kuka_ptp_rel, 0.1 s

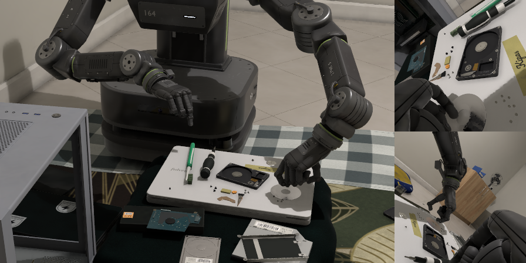R joints 42 17 -69 105 -158 37 -154, 462 149 302, 28 45 -85, 45 72 53, 0, tips 18 37 67, 14 41 105, 5 36 62, -8 34 56, -19 32 50. L joints 78 44 -106 30 -38 69 90, 580 425 241, -6 5 -100, -46 89 7, 22, tips 14 -15 91, 13 -63 92, 5 -36 62, -8 -34 55, -18 -33 50. Torso joints 104. Camera 1714 485 891, -88 -22 -43, -25 97 2

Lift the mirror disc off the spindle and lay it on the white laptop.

L: PTP_REL {A1 1.25, A2 5.27, A3 0.41, A4 8.06, A5 -0.02, A6 -4.03, A7 2.46}
L: GRIP(22.6)
